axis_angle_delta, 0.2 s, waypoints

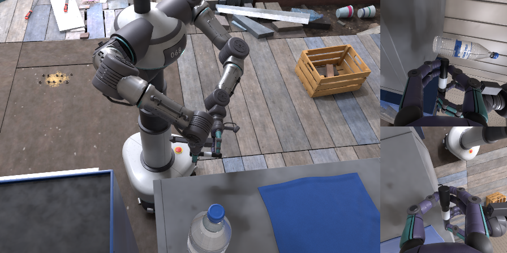R 371 -232 95, -10 14 -99, -58 80 17, 9, tips 0 -9 95, 8 11 96, -8 11 97. L 419 -187 89, 58 -80 -17, 14 -11 98, 9, tips 0 11 96, 8 -9 97, -8 -9 97. Camera 613 -630 872, -32 49 -81, 79 61 5

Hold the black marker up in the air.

right position: -0.2 -0.1 0.0; gripper: 0.0; thumb: 0.0 1.9 -1.1; index: 0.0 -1.5 -0.7; middle: 0.0 -1.5 -0.7
left position: 0.0 0.0 0.0; gripper: 0.0; thumb: 0.0 -1.9 -1.1; index: 0.0 1.5 -0.7; middle: 0.0 1.5 -0.7
